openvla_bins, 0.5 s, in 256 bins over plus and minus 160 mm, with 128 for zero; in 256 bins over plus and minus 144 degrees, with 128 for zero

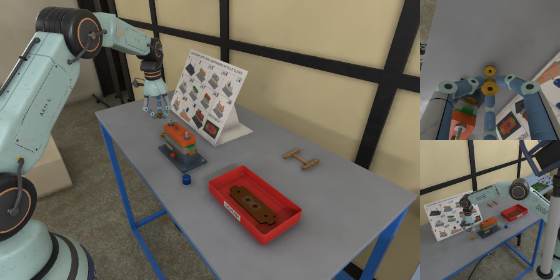R -200 -101 1050, 4 84 54, 82 -34 46, 23, tips 0 -19 146, 17 9 145, -18 10 146. Base. Camera 568, -4 -84 -53

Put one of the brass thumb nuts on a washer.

162 123 56 128 128 128 16 128 128 128 128 128 128 128 128 128 128 128 128
